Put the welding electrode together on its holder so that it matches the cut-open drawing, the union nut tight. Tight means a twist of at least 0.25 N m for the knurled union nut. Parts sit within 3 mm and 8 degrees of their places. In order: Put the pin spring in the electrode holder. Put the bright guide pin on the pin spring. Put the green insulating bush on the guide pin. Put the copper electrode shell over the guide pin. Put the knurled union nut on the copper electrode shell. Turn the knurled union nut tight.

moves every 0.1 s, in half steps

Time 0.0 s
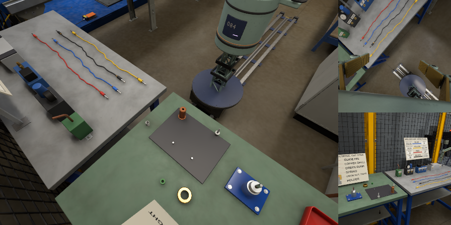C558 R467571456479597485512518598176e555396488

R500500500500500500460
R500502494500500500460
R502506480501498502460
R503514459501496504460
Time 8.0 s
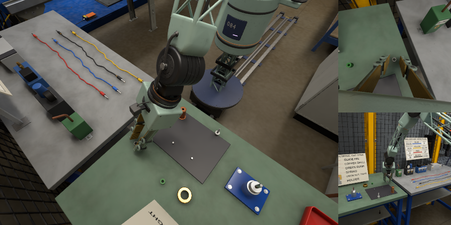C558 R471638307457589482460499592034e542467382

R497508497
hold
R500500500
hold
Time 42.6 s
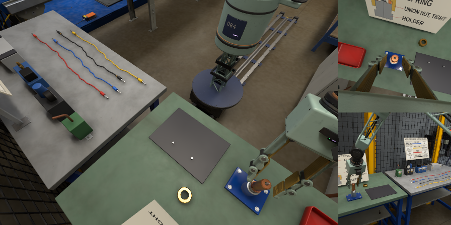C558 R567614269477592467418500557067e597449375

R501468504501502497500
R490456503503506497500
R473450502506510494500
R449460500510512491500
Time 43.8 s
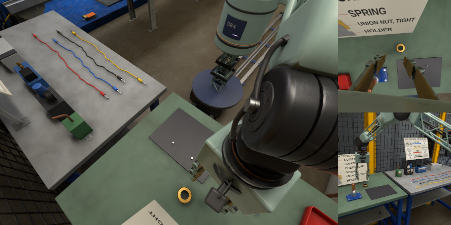C558 R524617264494600495442501581072e566473367

R429560487508518491500
R447550492504514494500
R464540493503510497500
R480528496501506497500
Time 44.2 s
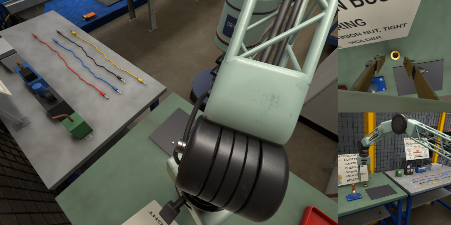C558 R514627262500600500450500586072e556493362

R491516497
R496508501
R500502500
hold
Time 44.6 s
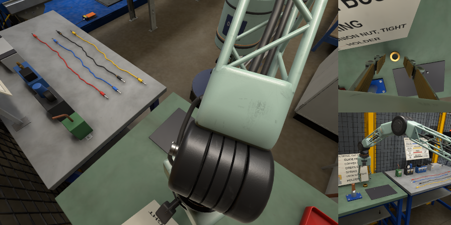C558 R513628262500600500450500587072e555495362

hold
hold
hold
R498510501
R498520501
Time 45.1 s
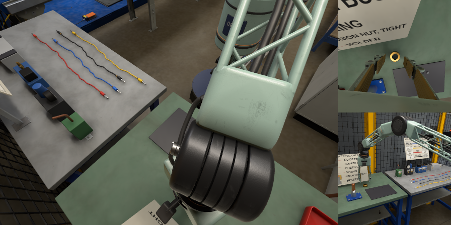C558 R513629262500600500450500587072e555495362

R498536501500502500500
R498542501
R498540501
R498532501500500500487
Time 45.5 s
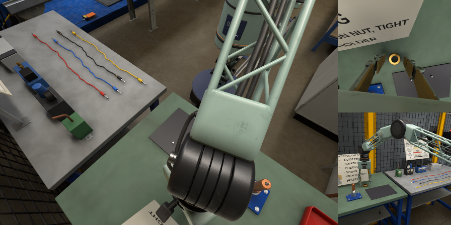C558 R513637262500600500451500587072e554500360

R500520500
R500510500
hold
R500498500500500500476
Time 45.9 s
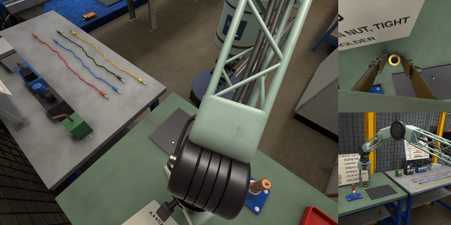C558 R513639263500600500451500587056e554502360

hold
hold
hold
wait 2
R500496500
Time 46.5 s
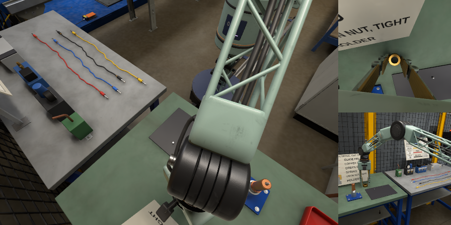C558 R513639263500600500451500587047e554502360

R500490500
R504476501500498500500
R513462500
R528446501500496500500
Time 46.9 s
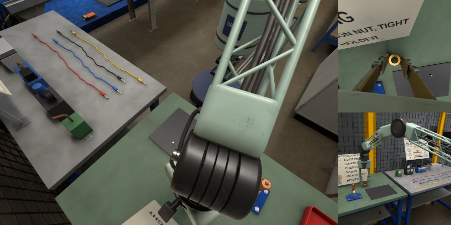C558 R515634263500600500450500587047e555498361

R541436503500494500500
R556426505500492500500
R571428506502492499500
R582432507504492499500
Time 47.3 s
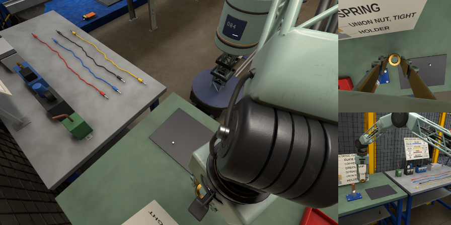C558 R527619264499600498445501584047e562483364

R586438506504492499500
R588442505504492499500
R590444506504490499500
R590450506504490499500
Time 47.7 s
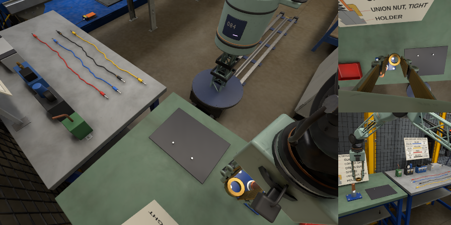C558 R546607265499600499440500580047e574470367

R588456507503492497500
R578466506501494497500
R567476506501494497500
R550488505501494497500
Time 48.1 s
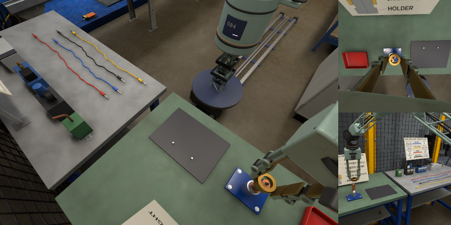C558 R562600267499600499436500577047e584461369

R534498502
R517500501
R508500499
hold
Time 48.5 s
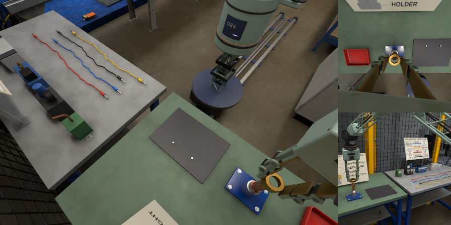C558 R565601267500600500435500576047e587460369

hold
hold
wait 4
R500508500
R500518500502498499500
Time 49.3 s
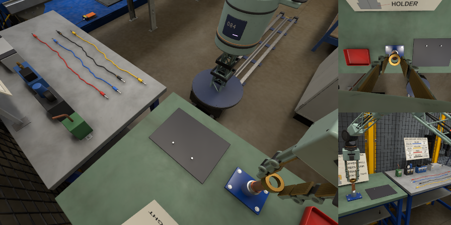C558 R565602267500600500435500576047e586461369

R500532500
R500536500
R500532500
R500522500
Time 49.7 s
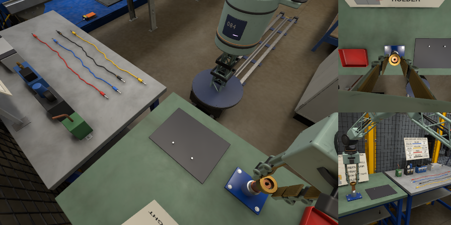C558 R565609267500600501434499576047e586465366

R500512500
R500508500
hold
hold
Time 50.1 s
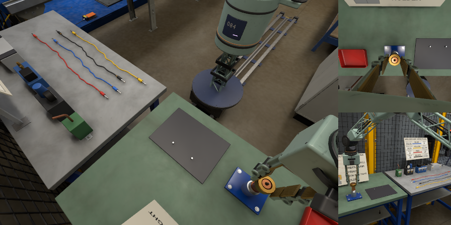C558 R565610267500600500434500576047e586466366

hold
R500510500
R500522500
R500538500
R501542502
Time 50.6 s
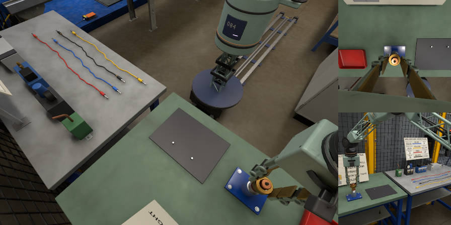C558 R565615267500600501434499576047e586468364

R500538500
R500526500
R500516500
R500512500500506500500
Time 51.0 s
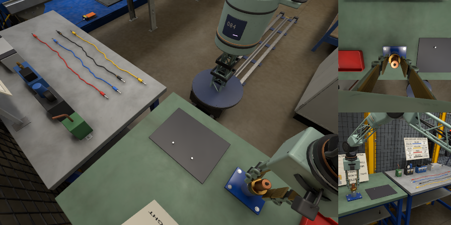C558 R565621267500600501434500576047e585472363

R500506500500534500500
R500502500500566500500
R500502500501580502500
R500502500501582502500
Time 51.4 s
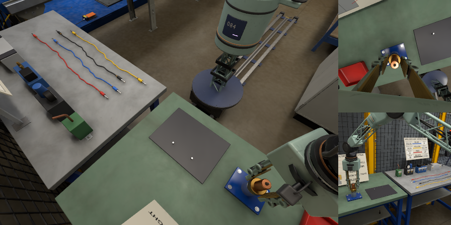C558 R565622267500600500469500595047e585472363

R500502500501582502500
R499502498500582500500
R499502498500582500500
R499502498500582500500
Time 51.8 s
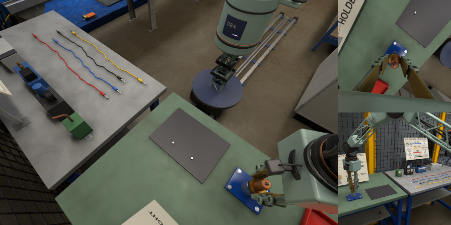C558 R565622267500600500529500596047e585472363

R499502498500582500500
R499502498500584500500
R499502498500582500500
R499502498502582499500
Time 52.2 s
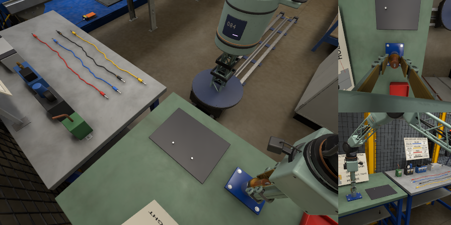C558 R565622267500600500579500561047e585472363

R499502498502582499500
R499502496500582500500
R499502498500582500500
R499502496500582500500
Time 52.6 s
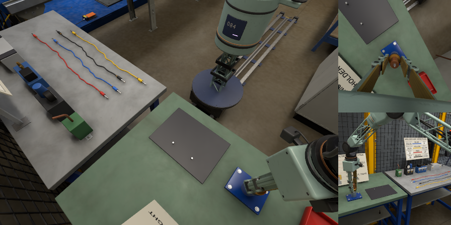C558 R566622267500600501600500505047e585472362

R499502496500582500500
R499502496498582501500
R499502496499582503500
R497502497501584502500
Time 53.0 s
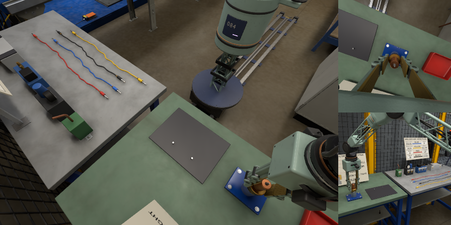C558 R566622267501600501588500453047e585472362

R497502497501584502500
R497502499499582503500
R497502499499582503500
R497502499501582502500
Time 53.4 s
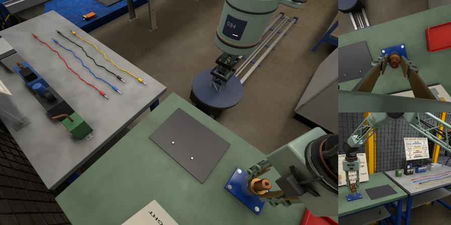C558 R566622267500600500538500407047e585472363

R497500499502582499500
R497500499500582500500
R497502499501582502500
R497502499501582502500
